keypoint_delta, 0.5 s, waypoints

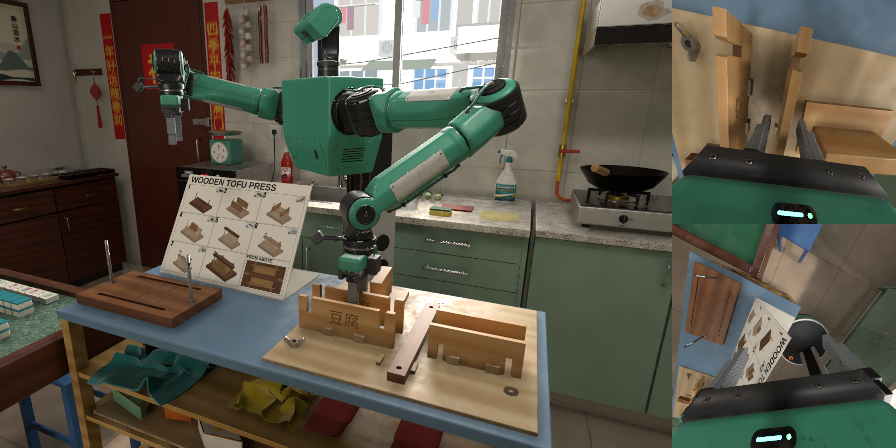R -466 104 1288, -1 100 0, -21 -1 98, 110. L 49 420 866, 0 100 1, 40 0 91, 38. Base. Camera 476, 0 27 96, 100 0 0

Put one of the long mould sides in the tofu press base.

R499499500503500499499501498 L500498501485500463515500533 B500500500
